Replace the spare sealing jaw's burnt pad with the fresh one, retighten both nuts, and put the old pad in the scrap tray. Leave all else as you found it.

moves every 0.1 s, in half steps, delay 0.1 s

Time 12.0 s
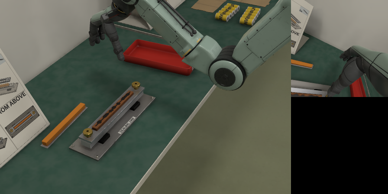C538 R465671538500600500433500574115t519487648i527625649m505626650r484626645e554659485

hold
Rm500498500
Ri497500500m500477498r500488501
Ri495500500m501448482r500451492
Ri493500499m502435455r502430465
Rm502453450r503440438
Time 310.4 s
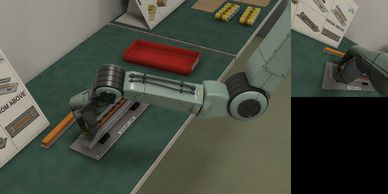C538 R452704477500600500435500576011t521535649i521576650m508554576r487551567e560664459

R502500500500476500500
R502498500500476500500
R500500502500476500500
R500500500500476500500
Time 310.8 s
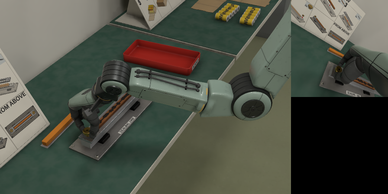C538 R452704477501600500422500562011t521535649i521576650m508554576r487551567e563665461

R502498500500476500500
R502500502498476500500
R500500502498478502500
R500498502500478502500t499511497i502488497r500501500
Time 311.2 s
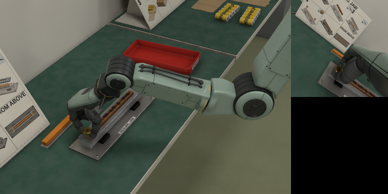C538 R452704477501600500412500547011t521535649i521576650m508554576r487551567e565666462

R502498502500476500500
R500500502498476500500
R500500502498476500500
R502498502500476500500
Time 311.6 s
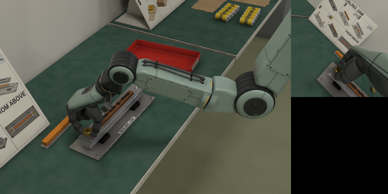C538 R452704477500600500405500530011t520535649i521576650m508554576r487552567e566666464

R502498500500476500500
R500500500500476500500
R500498502500476500500
R502498502498476500500
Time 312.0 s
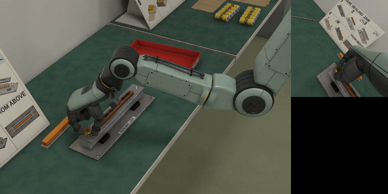C538 R452704477500600501401500512011t520535649i521576650m508554576r487552567e565666466

R502500502498476500500
R502498502500476500500
R500498502500476500500
R500498502500476500500
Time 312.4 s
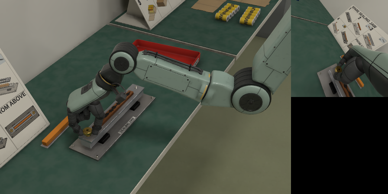C538 R452704477500600500400500493011t520535649i521576650m508554576r487552567e564665468

R500496502500476498500
R500496502498476498500
R500496502498478500500
R502496502500480500500
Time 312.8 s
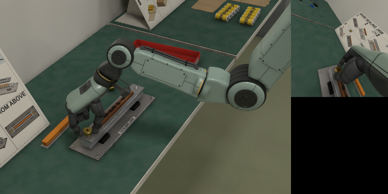C538 R452704477500600500403500475011t520535649i521576650m508554576r487552567e561664470

R502496502500482500500
R500496502500484500500
R500496502500488500500
R502496502498492500500
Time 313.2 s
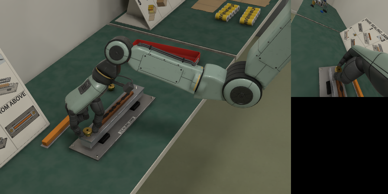C538 R452704477500600501407500462011t520535649i521577650m508554576r487552567e560663472

hold
R500496502500498498500
hold
hold
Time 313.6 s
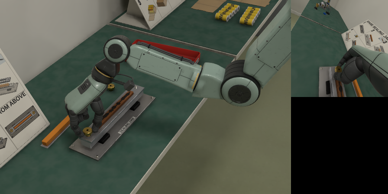C538 R452704477500600500409500459011t520535649i521577651m508554576r487552567e559662472

hold
R502500500
Rt498511497i502487496
hold
hold
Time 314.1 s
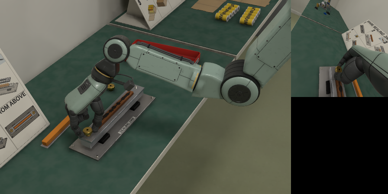C538 R452704477500600500409500459010t518536648i521577650m508554576r487552567e559662472

hold
R500498502t501505499i501493499
Rt501500500i500501500
Rt500499500
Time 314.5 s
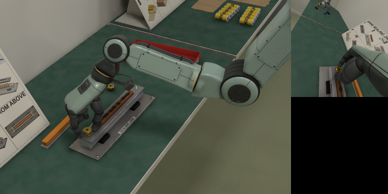C538 R452704477500600500409500459011t519535649i521577651m508554576r487552567e559662472

hold
R500500500t500499500i500500499
Rt500499500i500501500
Rt500495500i499505500m500500501r500500501
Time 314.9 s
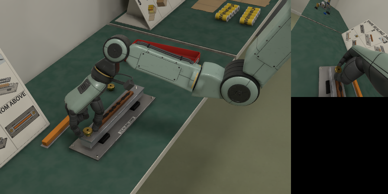C538 R452704478500600500409500459014t519534649i521579650m508554576r487552567e559662472

Rt500492500i498508500m500499506r500498505
Rt501494500i499506500m500500507r500498506
Rt501495500m500500507r500499506
Rm500500503r500499507
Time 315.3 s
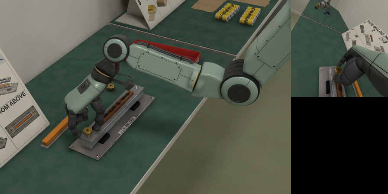C538 R452704477500600500409500459024t519527648i520586650m508553583r487550573e559662472

Rm500500503r500499506
R500500500500504500500m500500503r500498505
R500498500500512500500r500499502
R502496500500524500500m500500503
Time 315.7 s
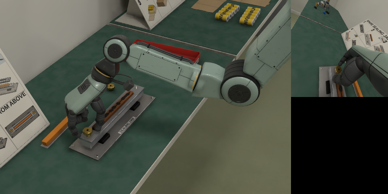C538 R452704477500600500407500463025t519526648i520586650m508553587r487548579e559663472

R502498500500532500500
R500498500500540500500m500500502
R500498498500550500500
R500500500502556500500
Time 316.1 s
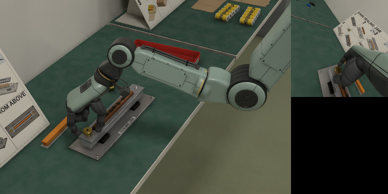C538 R452703477501600499400501494025t519526648i520586650m508553589r487548579e564665468

R500500500502558500500
R500500500502558500500
R500500500502556500500
R498500500502556500500
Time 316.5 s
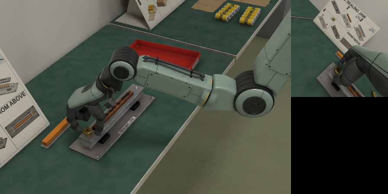C538 R452703477500600499407501537025t520526648i520586650m508553589r487548579e565666463

R498500500502558500500
R500500500502558500500
R500500500500556498500
R500500498500556498500
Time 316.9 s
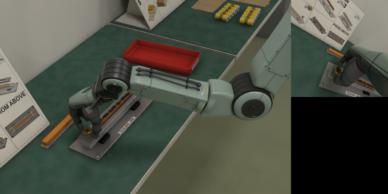C538 R452704478500600499432500573025t520526648i520586650m508553589r487548579e561664459

R500500498502558498500
R500502500502558498500
R500502500500556498500
R500502500500552498500
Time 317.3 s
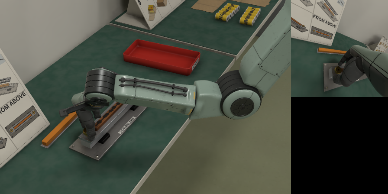C538 R452704477500600500470500595025t520526648i520586650m508553589r487548579e551659456

R500500500500544498500
R500500500500536498500
R500500500500526500500
R500500500500516500500
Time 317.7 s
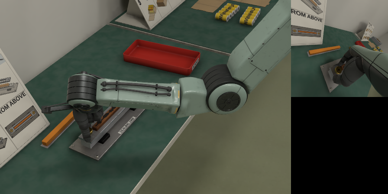C538 R452704478500600500498500600025t520526648i520586650m508553589r487548579e543653454

R500500500
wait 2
Rt500501500i500497499
hold
R500502500t500504500i500494499m500500499r500500499
Rt500501500i499500500m500500501r500500501
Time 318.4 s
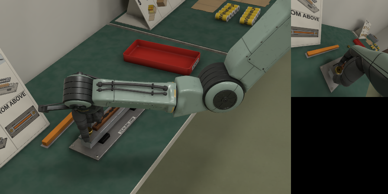C538 R452704477500600500501500600023t520527648i520584650m508553589r487548579e542653454

Rt500503500i500498500r500500501
Rt500505500i501495500r500500501
Rt500509500i501491500
Rt500510500i501491500
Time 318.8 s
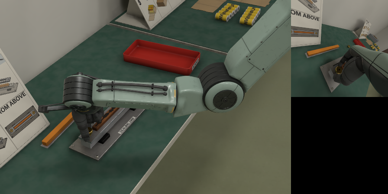C538 R452704477500600500500500600014t520533648i521578650m508553590r487548580e542653454

Rt500502500i500499500m500500499r500500499
Rt500506498i500495498m500500496r500500497
Rt501509497i501492497r500500496
R500500500500496500500m500500496
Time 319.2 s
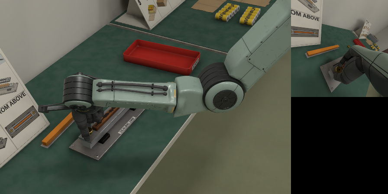C538 R452704477500600500500500600011t520535648i521577649m508553587r487548577e542653454

R500498500500494500500t501511498i502490498m500500496r500500496
R500498500500490500500m500500496
R500500500500486500500m500500496r500500497
R500500500500484500500i501490497m500500496r500501497
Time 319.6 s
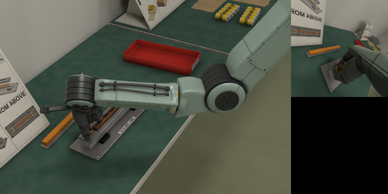C538 R452704477500600500493500600011t519535649i521577650m508553582r487548573e544654454

R500500500500482500500
R500500500500478500500t501510497m500500497r500501497
R500498500500476500500m500500497r500501497
R502500500500476500500
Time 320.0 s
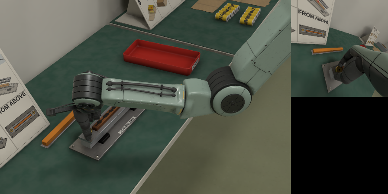C538 R452704477501600500477500597011t519535648i521576650m508553578r487550570e548657455

R500500500500476502500
R500500500500476502500m500501499r500502499
R500498500500476500500
R502500500500476500500
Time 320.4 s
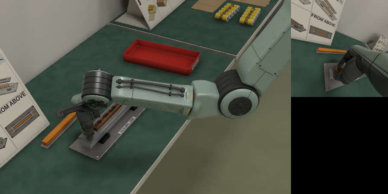C538 R452704477501600500459500591011t519535648i521576650m508554576r487552568e553660456

R502500500500476500500
R500498502500478500500
R500500502500478502500
R500500500500476502500
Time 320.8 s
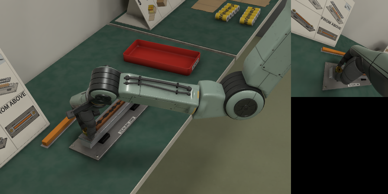C538 R452704477500600500443500582011t519535648i521576649m508554576r487552568e557662458

R502498500500476500500
R502500502500476500500
R500500502500476500500
R502500500500476500500
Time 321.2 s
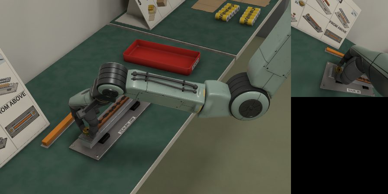C538 R452704477501600501429500570011t519535648i521576649m508554576r487552568e561664459

R502500500498476500500
R500500502498476500500
R500500500500476500500
R502500500500478502500
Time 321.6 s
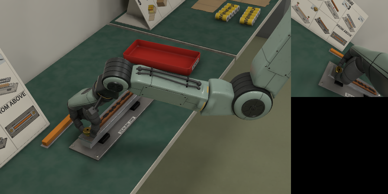C538 R452704477501600500417500556011t519535648i521576650m508554576r487552568e563665461

R502500502500478502500
R500500502500476500500
R500498502500476500500
R500498502500476500500
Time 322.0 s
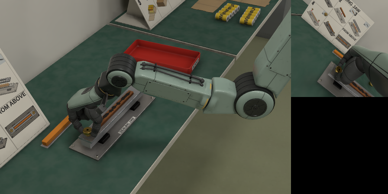C538 R452704477500600501408500540011t520535648i521576649m508554576r487552568e565666463

R500498502498476500500
R500500502498476500500
R500500500500476500500
R500498500500476500500
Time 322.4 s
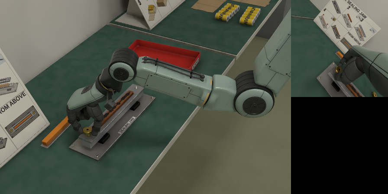C538 R452704477500600500402500522011t520535648i521576650m508554576r487552568e565666465

R500498502500476500500
R500498502500476500500t502511498
R500500500498478500500
R500500502498478500500
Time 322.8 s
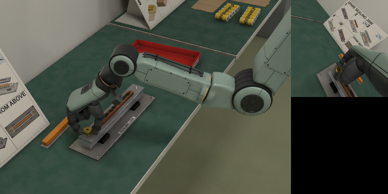C538 R452704477500600500400500504011t520535649i521576650m508554576r487552568e565666467

R500498500500476500500
R502498500500476500500
R502500502500476500500
R500500500498476500500
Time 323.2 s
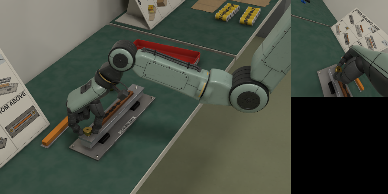C538 R452704477500600501401500485011t521535649i521577650m508554576r487552568e563665469

R500498500498476500500
R500496502500478500500
R500498500500480500500
R500498500500482500500
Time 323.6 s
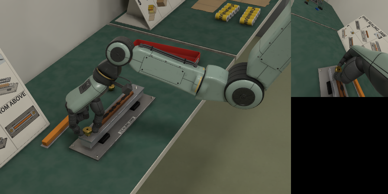C538 R452704477500600500405500468011t521535649i521577650m508554576r487552568e561663471

R500498500500486500500
R500498502500490500500
R500500500498492500500
hold
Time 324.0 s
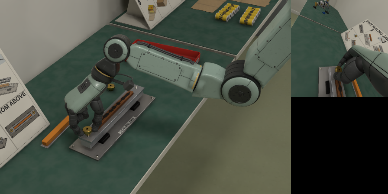C538 R452704478500600500408500460011t521535649i521577650m508554576r487552568e559662472

hold
hold
hold
Rt500510497
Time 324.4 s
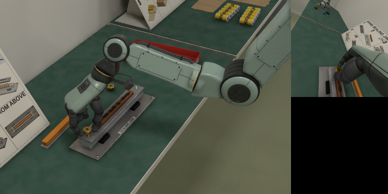C538 R452704478500600500409500460011t521535649i521577650m508554576r487552568e559662472

hold
hold
R502496500t501509498i501491498
R502490500500502500500i501492498
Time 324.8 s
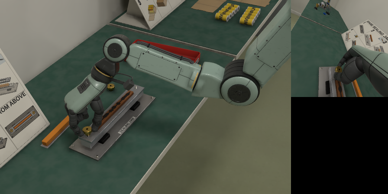C538 R452703477500600500409500460011t520535648i521577650m508554576r487552568e559662472

R500484500t501508498i501493498
R500480498500504500500
R495478490500510500500t501507498
R489482483500514498500
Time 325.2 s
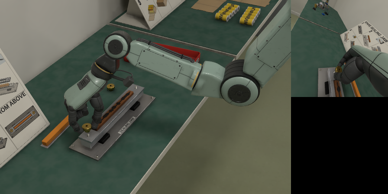C538 R452699477500600500407500464011t520535648i521577650m508554576r487552568e559662471

R486488479502522500500i501493499
R484494477502530500500
R484500475500532500500
R482502472500534500500t501506499
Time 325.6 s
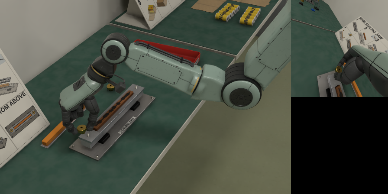C538 R448698472500600500401500483011t520535648i521577650m508554576r487552568e559663467

R482504470500534500500
R480502468502532502500
R483502467502532502500
R485504467500532500500
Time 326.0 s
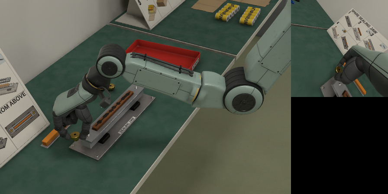C538 R444699465500600500400500509012t520535648i521577650m508554576r487552568e558663462

R486506473500532500500
R486508477500532500500
R487518481502528500500
R491528483502524500500
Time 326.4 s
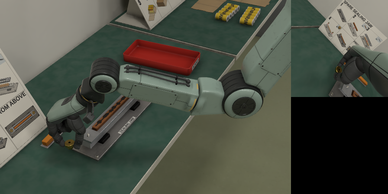C538 R441701459501600500405501533012t520535648i521577650m508554576r487552568e555661458

R497536490500520500500
R500538496500516502500
R500538498500514502500
R500536498500514500500
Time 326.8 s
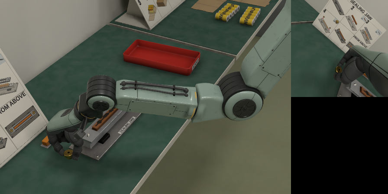C538 R440710458500600500411500545012t520535648i521577650m508554576r487552568e555661455

R500530498500512500500
R500524500500508500500
R500516500502506500500
R500508500
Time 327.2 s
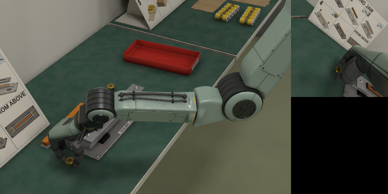C538 R440716457501600500414500552012t520535648i521577650m508554576r487552568e554660455

R500502500
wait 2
R500500500
R500502500498502500500
R500504502
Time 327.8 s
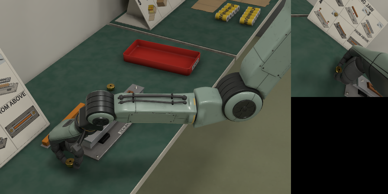C538 R440716457500600500415500552012t520535648i521577650m508554576r487552568e554660454

R500504502
R500504500
R502504500
hold
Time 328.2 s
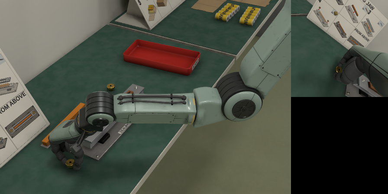C538 R440717458501600500415501553012t520535648i521577650m508554576r487552568e554660455

hold
R500502500
hold
R498502500
